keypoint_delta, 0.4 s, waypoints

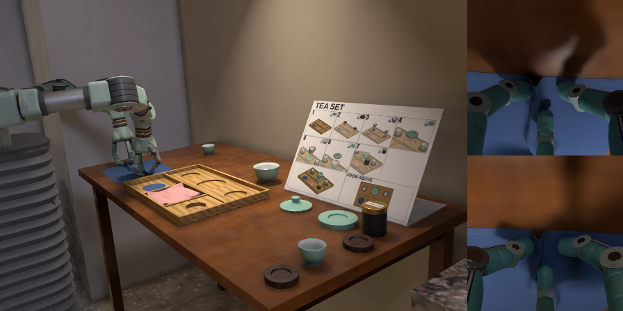R -370 425 1547, -12 98 17, -99 -10 -8, 27, tips 0 -21 146, 19 12 146, -18 10 147. L -478 424 1717, 12 98 -17, 44 10 89, 29, tips 0 23 146, 19 -12 147, -19 -11 147. Base. Camera 442, -2 24 97, 100 7 0

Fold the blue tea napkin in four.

R501502498487499498512501500t500506500i495496500m506496500 L498503503494499486506501511t500493500i493505500m507504500 B500500500
